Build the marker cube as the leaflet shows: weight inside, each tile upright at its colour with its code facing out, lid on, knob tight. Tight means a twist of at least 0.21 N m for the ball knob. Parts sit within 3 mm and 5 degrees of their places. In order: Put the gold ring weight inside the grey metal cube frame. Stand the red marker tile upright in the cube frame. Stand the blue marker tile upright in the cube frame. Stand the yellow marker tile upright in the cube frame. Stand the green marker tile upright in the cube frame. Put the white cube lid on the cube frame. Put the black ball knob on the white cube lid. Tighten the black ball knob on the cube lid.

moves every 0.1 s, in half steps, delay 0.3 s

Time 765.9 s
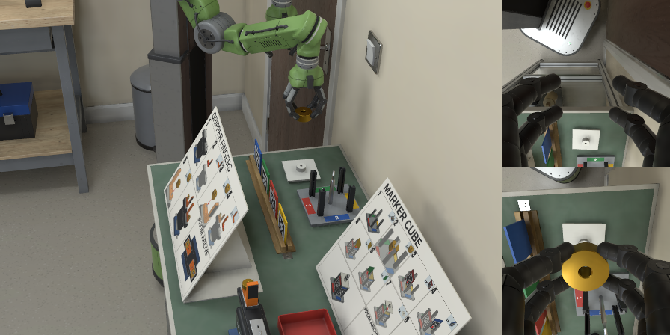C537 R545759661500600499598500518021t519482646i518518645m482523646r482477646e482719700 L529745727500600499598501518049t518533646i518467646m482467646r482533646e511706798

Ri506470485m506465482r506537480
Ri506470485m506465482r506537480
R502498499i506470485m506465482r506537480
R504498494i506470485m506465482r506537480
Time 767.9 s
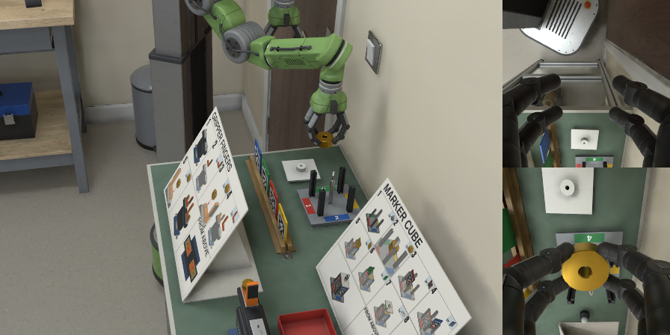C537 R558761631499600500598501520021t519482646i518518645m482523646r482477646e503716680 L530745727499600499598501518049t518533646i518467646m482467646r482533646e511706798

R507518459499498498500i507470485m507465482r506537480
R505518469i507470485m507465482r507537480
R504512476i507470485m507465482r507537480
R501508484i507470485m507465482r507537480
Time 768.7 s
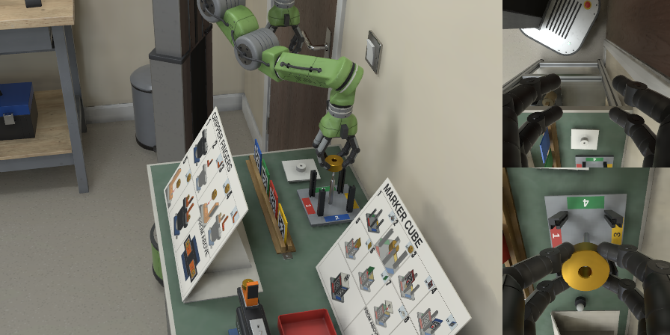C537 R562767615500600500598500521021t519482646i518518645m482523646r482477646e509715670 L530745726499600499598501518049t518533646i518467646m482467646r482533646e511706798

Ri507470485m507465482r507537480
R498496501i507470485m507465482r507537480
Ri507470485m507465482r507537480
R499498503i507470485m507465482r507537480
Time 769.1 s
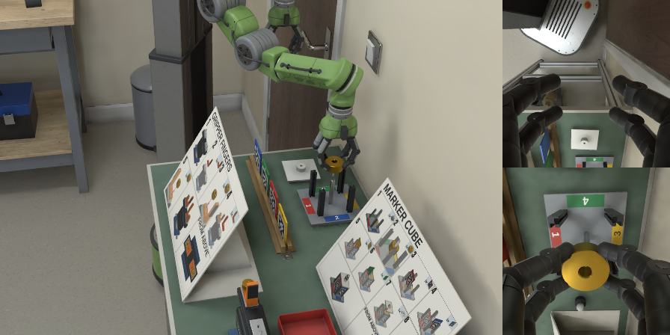C537 R562767615500600500598500521021t519482646i518518645m482523646r482477646e509715670 L530745727499600499598501518049t518533646i518467646m482467646r482533646e511706798

R499502503i507470485m507465482r507537480
R499508503i507470485m507465482r507537480
R498512501i507470485m507465482r507537480
R498514501i507470485m507465482r507537480
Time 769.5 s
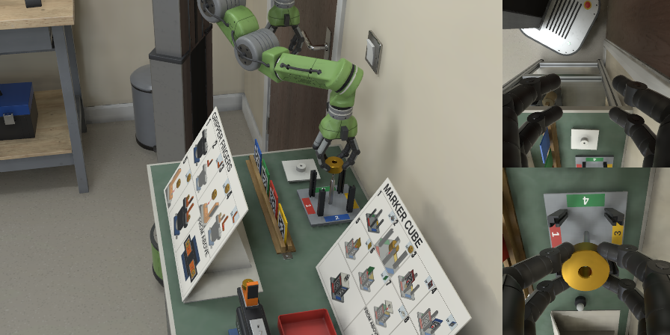C537 R562768614500600500598500521021t519482646i518518645m482523646r482477646e509716670 L530745726499600499598501518049t518533646i518467646m482467646r482533646e511706798

R498514501i507470485m507465482r507537480
R499516503i507470485m507465482r507537480
R499514503i507470485m507465482r507537480
R497510503i507470485m507465482r507537480
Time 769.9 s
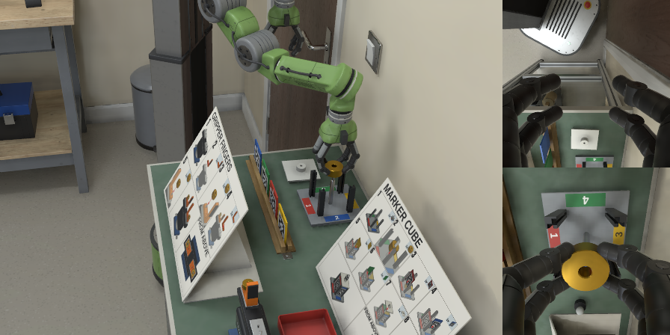C537 R562771614500600500598500521021t519482646i518518645m482523646r482477646e509717670 L530745726499600499598501518049t518533646i518467646m482467646r482533646e511706798

R497506503i507470485m507465482r507537480
R499502503i507470485m507465482r507537480
Ri507470485m507465482r507537480
Ri507470485m507465482r507537480
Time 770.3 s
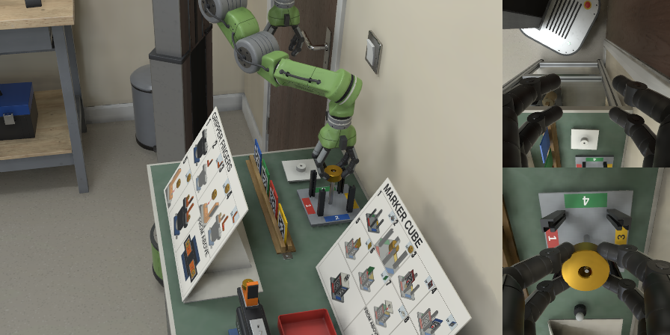C537 R562775614500600500598500521021t519482646i518518645m482523646r482477646e509718671 L530745726499600499598501518049t518533646i518467646m482467646r482533646e511706798

Ri507470485m507465482r507537480
Ri507470485m507465482r507537480
Ri507470486m507465482r507537480
Ri507470486m507465482r507537480
R497494503i507470485m507465482r507537480
Ri507470485m507465482r507537480
R499494503i507470485m507465482r507537480
Ri507470485m507465482r507537480
Ri507470485m507465482r507537480
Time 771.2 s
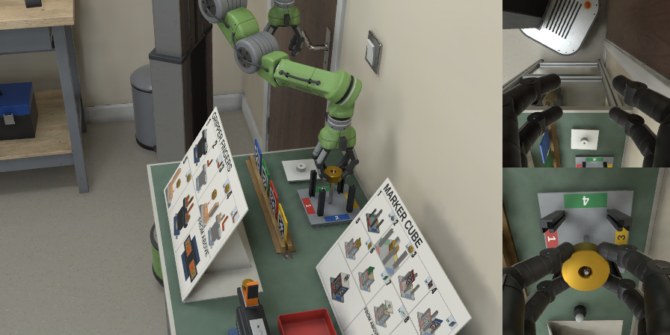C537 R562775614500600500598500521021t519482646i518519645m482523646r482477646e509718671 L530745726499600499598501518049t518533646i518467646m482467646r482533646e511706798

R499498503i507470485m507465482r507537480
R501498502i507470485m507465482r507537480
R501500502i507470485m507465482r507537480
R499500503i507470485m507465482r507537480
R499504503i507470485m507465482r507537480
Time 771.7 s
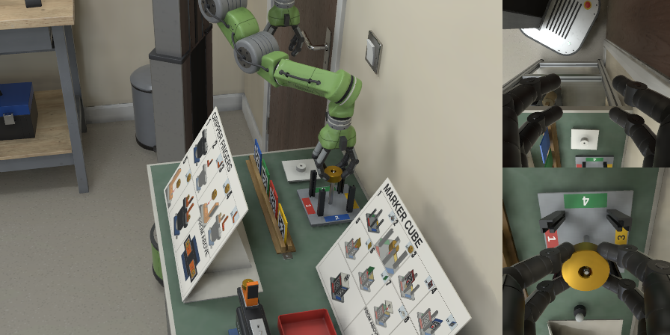C537 R562775614500600500598500521021t519482646i518519645m482523646r482477646e509718671 L530745726499600499598501518049t518533646i518467646m482467646r482533646e511706798

R499504503i507470485m507465482r507537480
R499506503i507470485m507465482r507537480
R499506503i507470485m507465482r507537480
R499508503i507470485m507465482r507537480
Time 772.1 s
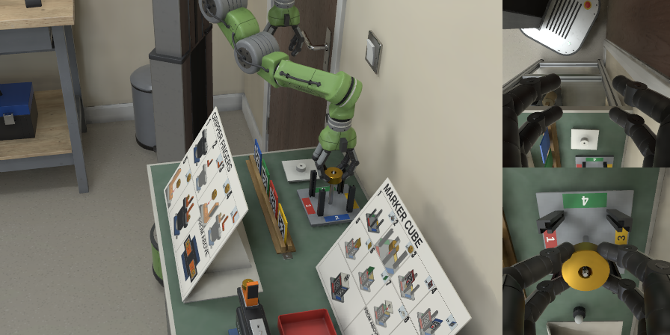C537 R562776614500600500598500521021t519482646i518519645m482523646r482477646e509718670 L530745726499600499598501518049t518533646i518467646m482467646r482533646e511706798

R497510503i507470485m507465482r507537480
R497508503i507470485m507465482r507537480
Ri507470485m507465482r507537480
Ri507470485m507465482r507537480
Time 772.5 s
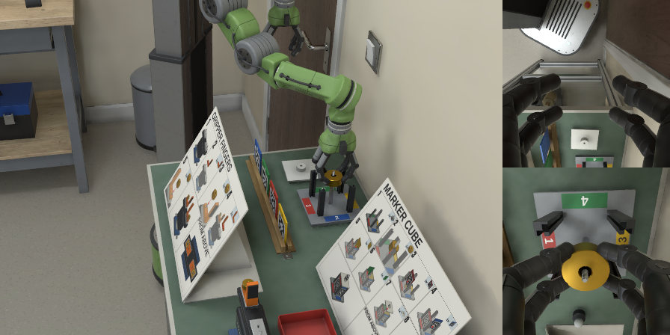C537 R562779614500600500598500521021t519482646i518518645m482523646r482477646e509719671 L530745726499600499598501518049t518533646i518467646m482467646r482533646e511706798

Ri507470485m507465482r507537480
Ri507470485m507465482r507537480
R499498503i507470485m507465482r507537480
R499502503i507470485m507465482r507537480
R500506504i507470485m507465482r507537480
R500512504i507470486m507465482r507537480
R500518504i508470486m507465482r507537480
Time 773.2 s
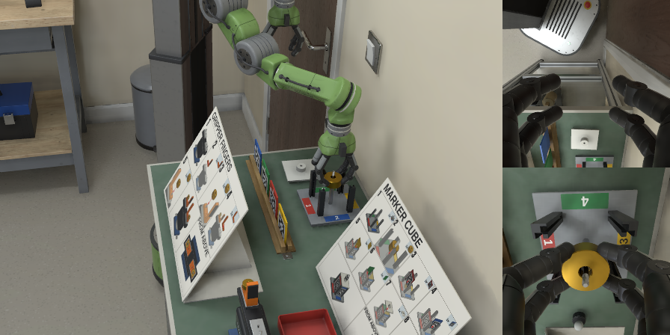C537 R562780614500600500598500521021t519482646i518518645m482523646r482477646e509719671 L530745726499600499598501518049t518533646i518467646m482467646r482533646e511706798

R497522503i508470485m507465482r507537480
R498522505i508470485m507465482r507537480
R500522504i508470485m507465482r507537480
R500524504i508470485m507465482r507537480
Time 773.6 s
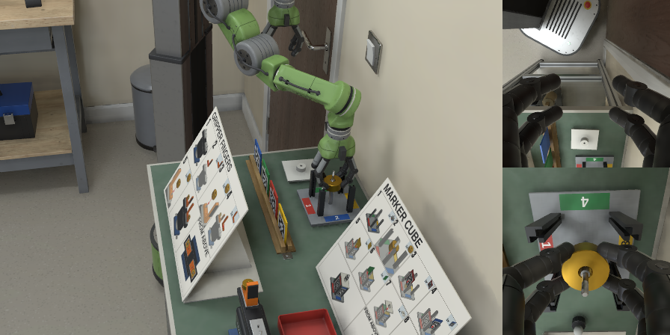C537 R562784614500600500598500521021t519482646i518518646m482523646r482477646e509720671 L530745726499600499598501518049t518533646i518467646m482467646r482533646e511706798

R497524503i508471486m507465482r507537480
R499520503i508471486m507465482r507537480
R500520504i508470485m507465482r507537480
R498518505i508470485m507464482r507537480
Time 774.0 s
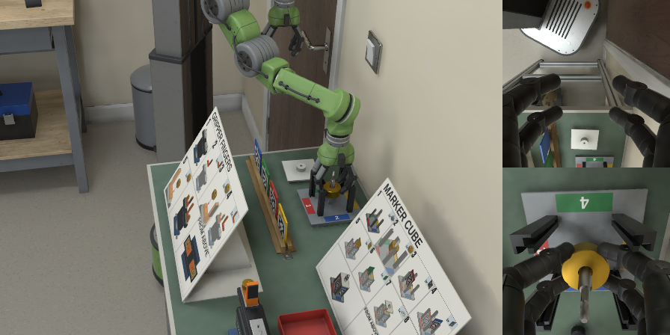C537 R562790614500600500598500521021t519482646i518518646m482523646r482477646e509721671 L530745726499600499598501518049t518533646i518467646m482467646r482533646e511706798

R497512503i508471486m507465482r507537480
R499506503i508471486m507465482r507537480
Ri508470485m507465482r507537480
Ri508470485m507464482r507537480
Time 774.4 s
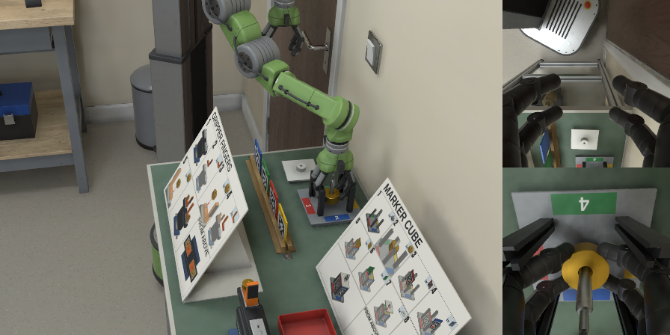C537 R562794614500600500598500521021t519482645i518518646m482523646r482477646e510721670 L530745726499600499598501518049t518533646i518467646m482467646r482533646e511706798

Ri508470486m507465482r507537480
Ri508470486m507465482r507537480
R499496503t499511496i503483493m503479492r503522491
R499498503t500501500i500498500m500498500r500502500
Rt500499500i500501500m500501500r500499500
R499498503t500499500i500501500m500501500r500499500
Rt499498499i500501499m500501499r500500499
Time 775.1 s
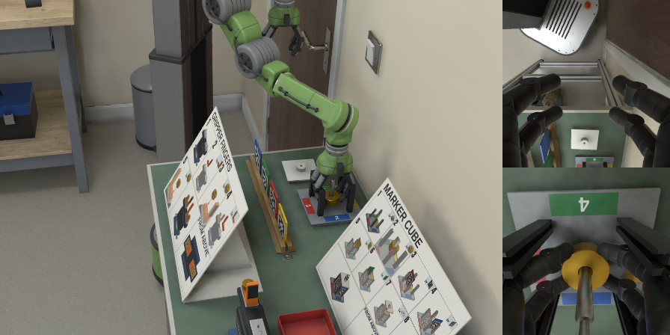C537 R562795614500600500598500521022t519481646i518519646m482523646r482475646e510721670 L530745726499600499598501518049t518533646i518467646m482467646r482533646e511706798

Rt499498500i500502500m500501500r500499500
Rt499492500i500509500m500506500r500495500
Rt500490500m500506500r500494500
R499496503t500492500m500504500
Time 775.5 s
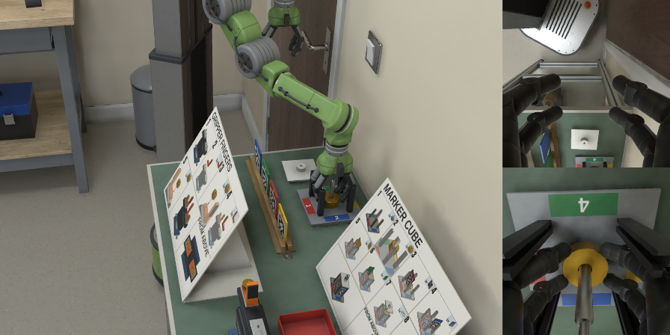C537 R562795614500600500598500521027t519478646i518521646m482526646r482472646e510721670 L530745727499600499598501518049t518533646i518467646m482467646r482533646e511706798

R496494502t500498500m500501500r500499500
R496490502m500499500r500503500
R498486501
R500480500
